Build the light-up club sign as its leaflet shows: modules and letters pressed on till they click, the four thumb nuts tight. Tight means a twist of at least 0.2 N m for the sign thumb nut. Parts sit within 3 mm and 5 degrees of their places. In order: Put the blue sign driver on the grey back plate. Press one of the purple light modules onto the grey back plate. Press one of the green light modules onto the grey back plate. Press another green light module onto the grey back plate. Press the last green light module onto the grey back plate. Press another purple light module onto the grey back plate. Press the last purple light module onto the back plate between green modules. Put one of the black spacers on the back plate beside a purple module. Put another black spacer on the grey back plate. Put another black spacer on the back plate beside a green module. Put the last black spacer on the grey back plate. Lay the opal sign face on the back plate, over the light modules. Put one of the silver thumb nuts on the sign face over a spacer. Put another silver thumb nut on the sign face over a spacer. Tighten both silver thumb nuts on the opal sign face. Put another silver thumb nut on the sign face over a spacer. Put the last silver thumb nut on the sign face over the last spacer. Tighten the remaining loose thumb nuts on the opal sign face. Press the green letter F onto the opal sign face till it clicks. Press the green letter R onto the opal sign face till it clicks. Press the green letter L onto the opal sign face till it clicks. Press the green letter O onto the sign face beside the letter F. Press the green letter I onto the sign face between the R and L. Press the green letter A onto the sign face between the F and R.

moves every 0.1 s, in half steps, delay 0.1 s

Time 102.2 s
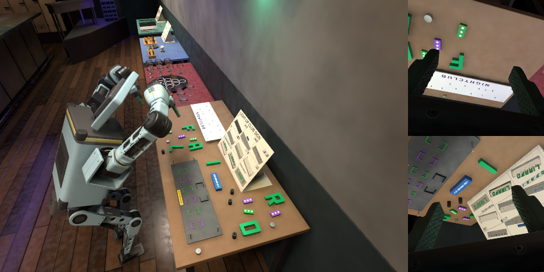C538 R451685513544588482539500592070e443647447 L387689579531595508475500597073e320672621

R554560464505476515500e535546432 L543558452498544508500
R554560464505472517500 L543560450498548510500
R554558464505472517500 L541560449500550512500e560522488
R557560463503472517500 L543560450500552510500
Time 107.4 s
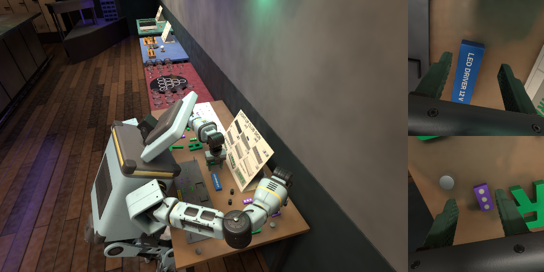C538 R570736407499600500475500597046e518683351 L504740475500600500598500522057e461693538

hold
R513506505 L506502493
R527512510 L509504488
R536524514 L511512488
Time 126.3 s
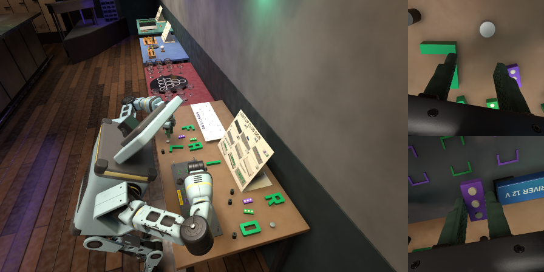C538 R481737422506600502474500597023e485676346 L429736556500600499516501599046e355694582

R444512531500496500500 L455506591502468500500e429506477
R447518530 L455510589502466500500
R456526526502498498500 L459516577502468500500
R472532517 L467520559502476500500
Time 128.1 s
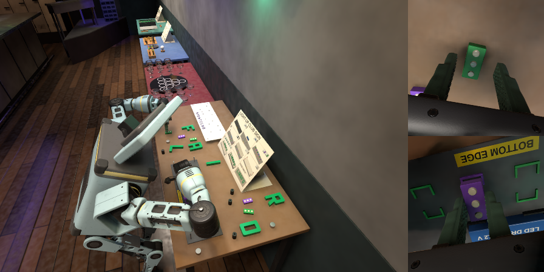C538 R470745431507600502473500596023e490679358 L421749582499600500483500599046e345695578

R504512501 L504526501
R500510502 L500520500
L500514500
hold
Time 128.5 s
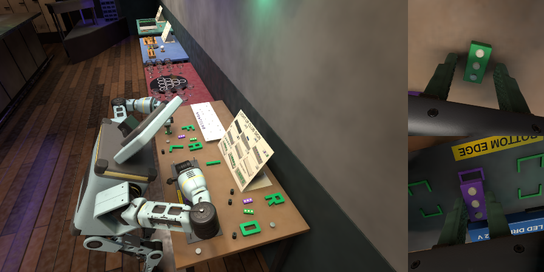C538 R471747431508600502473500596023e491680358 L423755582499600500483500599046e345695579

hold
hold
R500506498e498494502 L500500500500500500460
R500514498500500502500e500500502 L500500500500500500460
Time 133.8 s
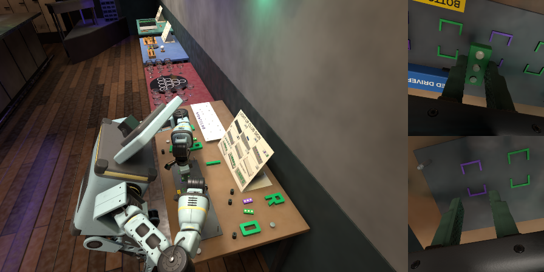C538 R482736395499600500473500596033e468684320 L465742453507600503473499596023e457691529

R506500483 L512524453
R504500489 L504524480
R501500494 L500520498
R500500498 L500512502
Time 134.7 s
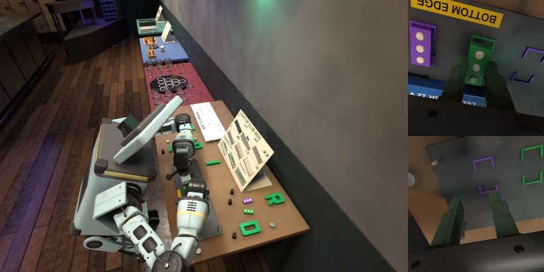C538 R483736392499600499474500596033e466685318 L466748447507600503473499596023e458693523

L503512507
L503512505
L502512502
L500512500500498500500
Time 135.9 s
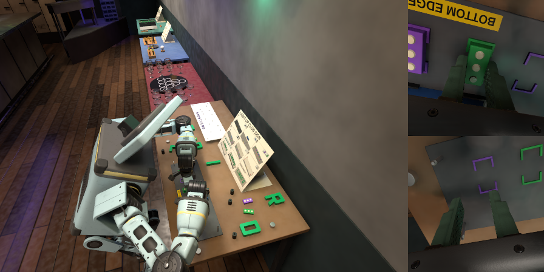C538 R483736392499600499474500596033e466685318 L466752448500600500472500596023e458698525

L500506500
hold
hold
L500502500
L500500500
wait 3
R500500500500500500513 L500500500500500500523
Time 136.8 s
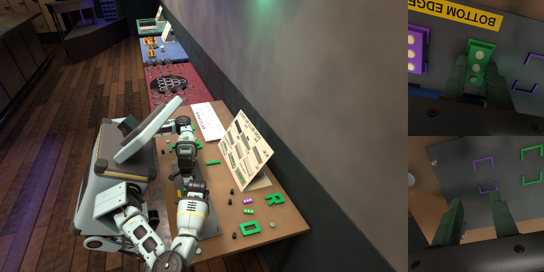C538 R483736392499600499474500596033e466685318 L466752448500600500472500596023e458698525

hold
L500500500502500502500
hold
R506500501 L500490500
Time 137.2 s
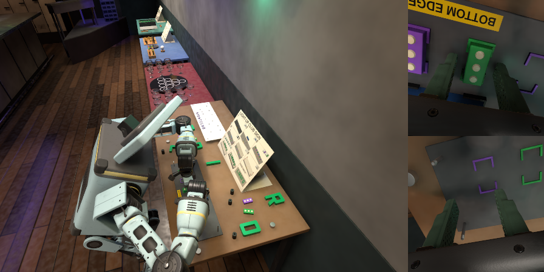C538 R483736392499600499474500596046e466685318 L466752448499600500472500596046e458698525

R515500505500502500500 L500474502
R527502510500506500500 L500464520
R536502512500508500500 L500464551500502500500
R546500516500508500500 L500470578
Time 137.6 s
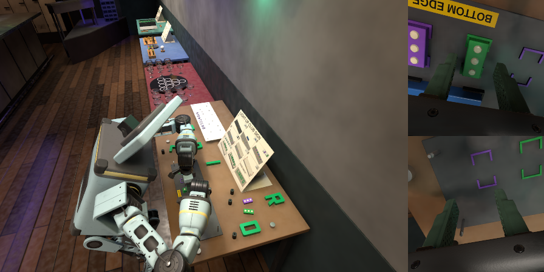C538 R487737394499600500476500597046e469684320 L466747451499600500472500596046e456695530

R551500519500508498500e521490525 L499476592e462484584
R553500519500510498500 L500482598500502500500
R556498518500510500500 L498484598
R556498518500510500500 L498486598
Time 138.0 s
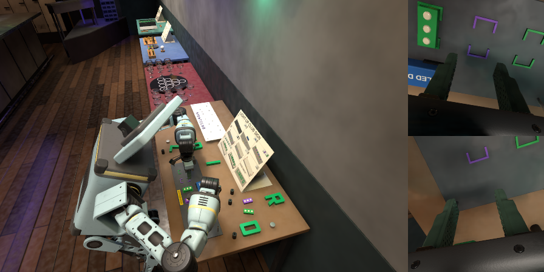C538 R500736398499600500484500599046e474683326 L466741474500600500474500597046e447693549

R554498517500510498500 L500488598
R554498517500510498500 L500490600502502500500
R554496517500508500500e523490535 L500492600
R553498519500508500500 L500492600500502500500e429494559
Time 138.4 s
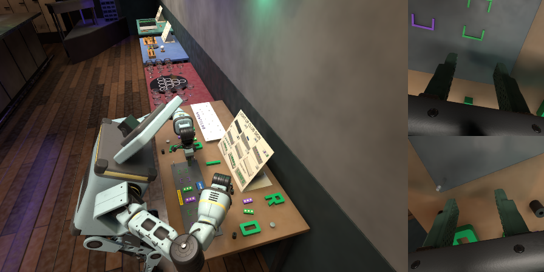C538 R510736401499600500491500600046e479682333 L466739493500600500475500597046e432693565

R553498519500510498500 L500492600500502500500
R556498518500510498500 L500494600
R556498518498510498500 L498496600502502500500
R554500517498510498500 L500498600
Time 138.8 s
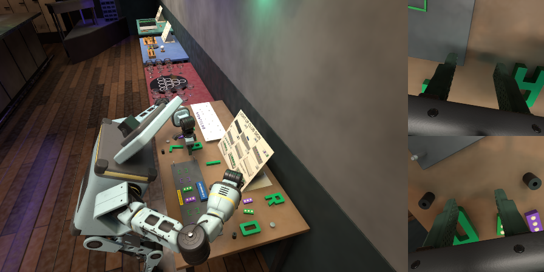C538 R524735406499600500499500600046e484681341 L466737518500600500476500597046e416694576

R554502517500510498500 L500498600
R554504517500510500500 L500500600500502500500
R554506517500508500500e519498545 L500502600e443498519
R554510517500508498500e518498542 L500504600e448496516
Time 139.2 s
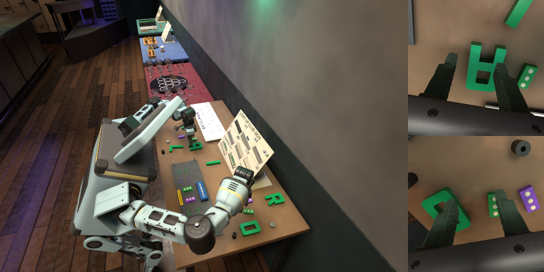C538 R536736410499600500506500600046e488682350 L466737540499600500478500597046e402694582

R552518517500510498500 L500506600
R538526512 L498514589502502498500
R523532507500504498500 L499524571
R509528504500502498500 L499526545
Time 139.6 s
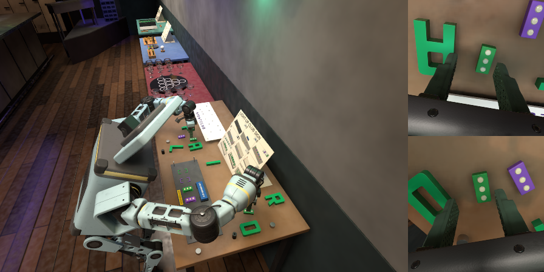C538 R544741413500600500511500599046e491684357 L466741560500600500479500598046e393696584

R502522500 L500524518500500500500
R500514500 L499520504
L500512500
R500502500 L500506498
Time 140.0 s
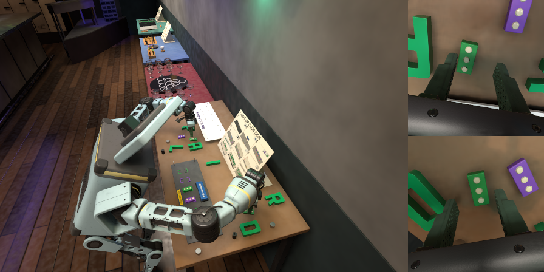C538 R545745413500600500511500599046e492686357 L466745562500600500479500598046e392697584

hold
hold
L500500500
hold
R502512500500502500500 L509512496
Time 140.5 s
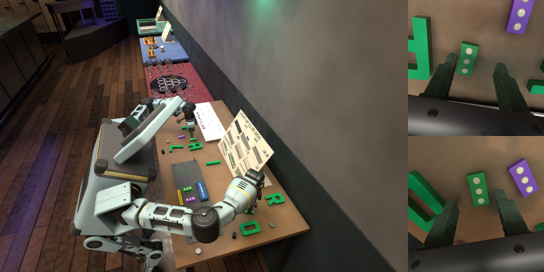C538 R545745413500600500511500599046e491686357 L466745562500600500479500598046e392697584

R505532503 L523532488
R507542504500502500500 L525542487
R505536503500502500500 L514534493
R500524502 L502524500500498500500
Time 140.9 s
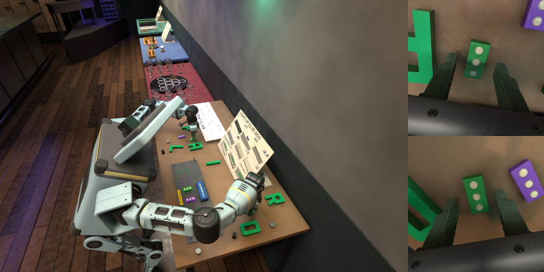C538 R546753413500600500513500599046e492690359 L470753560499600500478500598046e396699583

R498514500 L500516500
R500510500 L500510500
hold
hold
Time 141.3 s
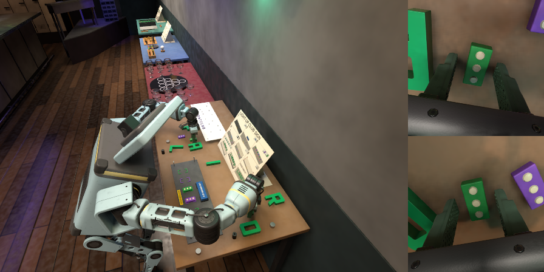C538 R546755413500600500513500599046e492691359 L470755560499600500478500597046e396700583

hold
R500500500500500500460 L500500500500500500460
R500500500500500500460 L500500500500500500460
R500500500500500500464 L500500500500500500461
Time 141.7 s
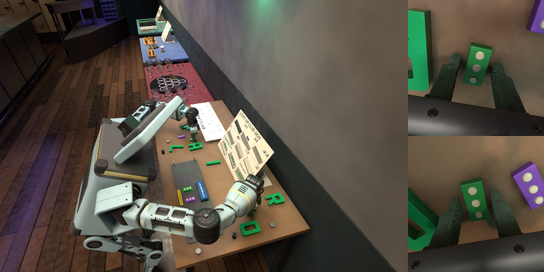C538 R546754413500600500513500599023e492691359 L470755560500600500478500597023e396700583

hold
R500496500 L500496500
R498484500e500486500 L500482500
R494468501e497476495 L501466496e498482502
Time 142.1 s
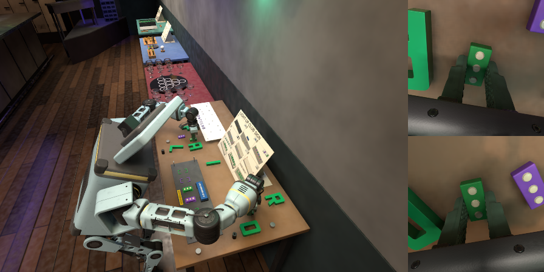C538 R546753413500600500513500599023e492690359 L470753560500600500478500597023e396700583

R478454499500496500500 L497454477
R457446499500492498500 L493448454500500498500
R437452499498490498500 L486460428500500498500
R422460500498488498500 L484470409500498498500
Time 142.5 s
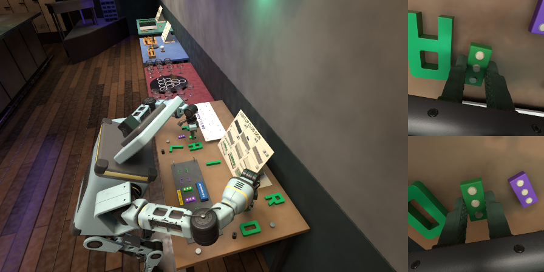C538 R537743413502600500508500600023e490684352 L468743550501600500478500597023e398696583

R415472499500486500500 L483480403500498498500
R410480500500486498500e478480459 L484486399500498498500
R408486499500484498500 L484490399500498498500
R408490499500484498500 L484492401500498498500e555488479
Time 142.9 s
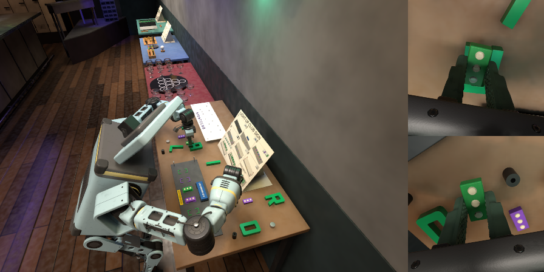C538 R517738413504600500497500600023e485680343 L464740528503600502476499597023e407695580

R408496499500486500500 L484494401498498498500
R408498501500486500500 L482496400498498498500
R408502501500484498500 L482500400500498498500
R408506501500484498500e490494488 L484502401500498498500
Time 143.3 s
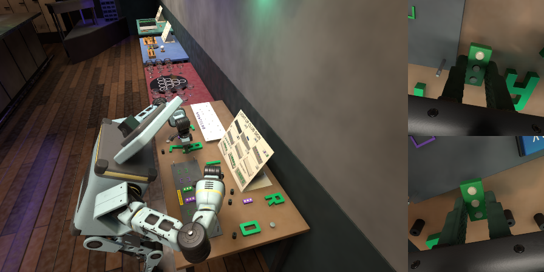C538 R494737414507600501484501599023e482680337 L460739504505600502474499597023e421694573

R410512500500484498500e493494492 L484506401501498496500
R414520501500486498500e498500498 L483512405
R431528500500490500500e504508503 L486522421498498498500
R451534500500492500500e506512501 L491532443
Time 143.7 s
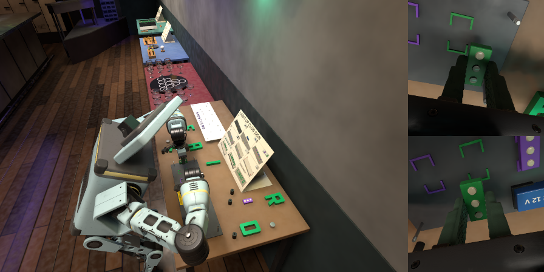C538 R478742413508600501475501597023e481680337 L457743485507600503473499596023e437694561

R475530501 L496530471
R492524500 L498524491
R500516500 L500516500
R500508500 L500508502
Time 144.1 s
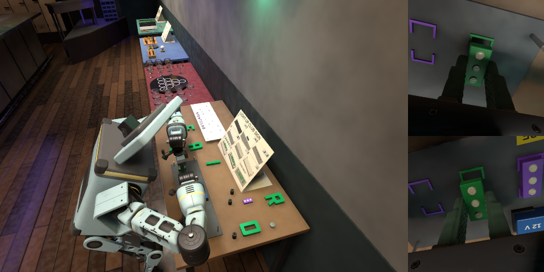C538 R476747414508600501474501596023e482682337 L456748483507600502472500596023e440697558

L500504500
hold
hold
hold
R502508500 L504506503
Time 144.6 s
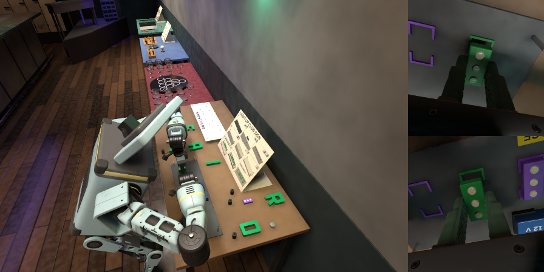C538 R476747414508600501474501597023e482682337 L456748483508600502473500596023e440697558

R502516500 L505512505
R502516502 L504512503
R502512502502500498500 L502510500500502498500
R500510500 L500510500
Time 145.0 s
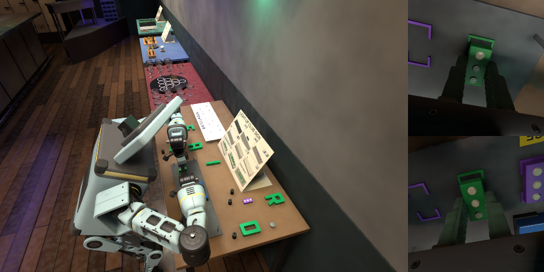C538 R476750414509600502474500597023e483684338 L457751483508600502473500596023e439699558

R498510498500500500500 L500510500
R498506500 L498506500
R496502499500500502500 L496504499500500502500e500494500
R496504499498500510500 L496504499498500510500
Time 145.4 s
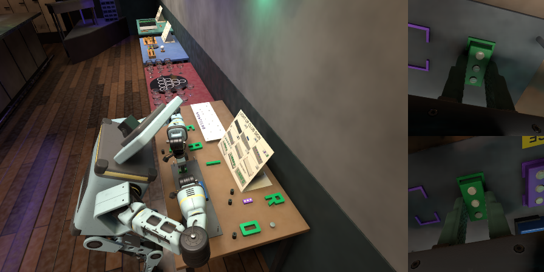C538 R476751414508600502474500596023e483685338 L457752483508600502473500596023e439699558

R500506500495500515500 L500504500497500516500
R502506500496500511500 L502506500495500513500
R500506500 L500506500
R500506500 L500506500
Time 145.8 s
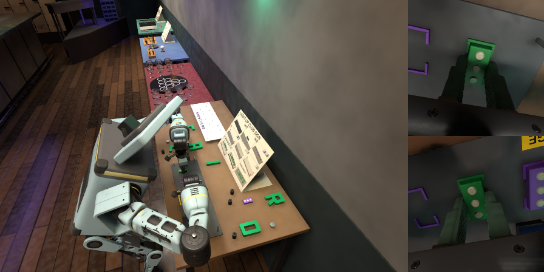C538 R476752414501600500474501597023e483686338 L457753483500600500473500596023e439700558

hold
hold
R500502500500500500500 L500502500
R500500500 L500500500
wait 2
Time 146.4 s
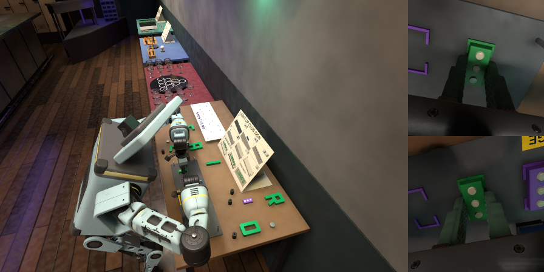C538 R476752414501600499474501597023e483686338 L457753483500600500473500596023e439700558

hold
R500500500500500500540 L500500500500500500523
R500500500500500500540
R500500500500500500540
hold
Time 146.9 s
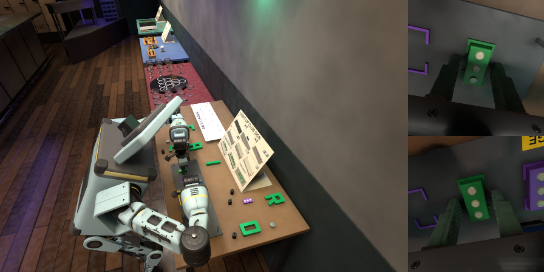C538 R476752414500600499474501597053e483686338 L457753483500600500473500596046e439700558

hold
hold
R502490500 L500490502
R502476500 L499472504
